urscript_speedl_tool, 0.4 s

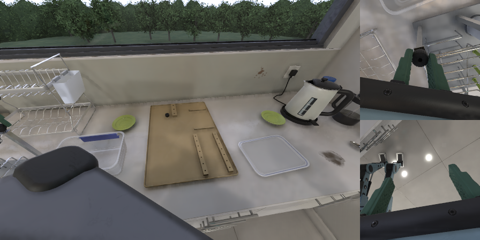R 455 244 -24, 0 100 0, 97 0 -26, 90. L -551 261 251, 0 100 0, -39 0 -92, 24. Base. Head 26 43. Camera 1351, 0 68 73, 100 0 0

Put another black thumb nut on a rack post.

speedl(in_tool([0.000, 0.000, 0.000, 0.00, 0.00, 0.00]), a=5) # right
rq_move(48) # right
speedl(in_tool([0.000, 0.001, 0.000, 0.01, 0.00, 0.02]), a=5) # left
rq_move(167) # left
set_base([0.000, 0.000, 0.000])
set_head([0.00, 0.00])
